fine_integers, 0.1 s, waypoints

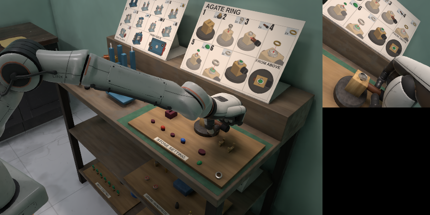R 628 -540 53, 29 -6 -95, 91 -29 30, 4, tips 24 46 155, 26 80 157, 9 63 90, -15 60 80, -31 59 72. Camera -127 -764 641, 70 44 -55, 53 -85 0
62766,-54031,5262,23373,17176,2898,449,2421,4562,15474,2583,7955,15688,932,6326,8950,-1451,6000,7975,-3117,5908,7204

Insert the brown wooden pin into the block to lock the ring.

62778,-53701,5253,23378,17184,2902,0,2484,5249,15225,2696,7322,15338,932,6281,8971,-1438,5974,7980,-3049,5882,7263
